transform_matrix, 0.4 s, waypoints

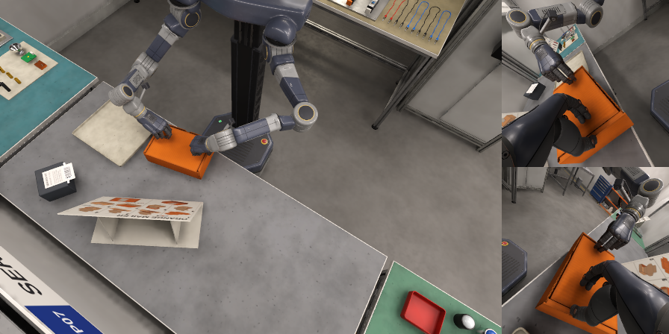R 502 -111 99, 0 0 -100, -5 100 0, 37, tips 21 17 125, 24 69 125, 7 69 125, -10 40 66, -22 39 60. L 493 90 95, -1 -2 -100, -5 100 -2, 30, tips 16 -24 125, 24 -69 125, 6 -68 125, -10 -40 66, -21 -39 59. Base. Camera 955 482 1183, -41 -15 -90, -45 89 5
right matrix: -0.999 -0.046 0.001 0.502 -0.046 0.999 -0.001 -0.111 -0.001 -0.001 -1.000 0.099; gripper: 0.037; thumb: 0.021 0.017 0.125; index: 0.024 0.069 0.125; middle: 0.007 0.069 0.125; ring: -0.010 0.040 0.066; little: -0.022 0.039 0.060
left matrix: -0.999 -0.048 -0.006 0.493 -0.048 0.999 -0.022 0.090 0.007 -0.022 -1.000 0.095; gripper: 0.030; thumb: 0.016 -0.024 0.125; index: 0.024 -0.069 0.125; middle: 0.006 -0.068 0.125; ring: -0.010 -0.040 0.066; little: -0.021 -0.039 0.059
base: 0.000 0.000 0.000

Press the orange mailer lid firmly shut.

right matrix: -1.000 0.012 0.004 0.513 0.012 1.000 0.013 -0.099 -0.004 0.013 -1.000 0.120; gripper: 0.027; thumb: 0.015 0.026 0.125; index: 0.023 0.070 0.126; little: -0.021 0.039 0.060
left matrix: -1.000 0.011 -0.008 0.516 0.011 1.000 -0.023 0.102 0.008 -0.024 -1.000 0.120; gripper: 0.031; thumb: 0.015 -0.024 0.124; index: 0.023 -0.069 0.125; middle: 0.006 -0.069 0.125
base: 0.000 0.000 0.001
